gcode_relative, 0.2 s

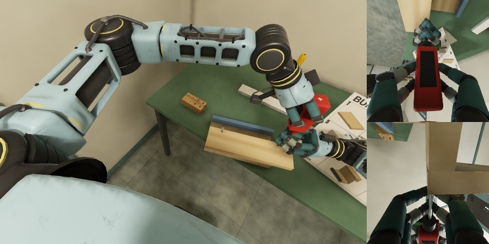R 473 -134 223, -20 98 2, -98 -20 -1, 0, tips 18 0 125, 19 6 130, -19 5 131, -19 1 127. L 477 -138 345, 18 -70 -69, 96 27 -2, 35, tips 18 24 130, 19 -27 130, -19 -27 130, -19 23 130. Base. Head 27 56. Camera 111 33 677, 50 25 -83, 45 -89 0

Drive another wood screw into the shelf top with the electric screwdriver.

T1 G91 G1 X-1.9 Y2.7 Z-0.6 A0.0 B0.2 C-0.1 S0.0
T1 M100 (thumb) 0.0 -29.1 17.1
T1 M100 (index) 0.0 42.0 35.0
T1 M100 (middle) 0.0 43.0 35.0
T1 M100 (ring) 0.0 -41.1 32.0
T2 G91 G1 X-1.4 Y0.1 Z5.5 A-1.0 B0.1 C-0.5 S19.2
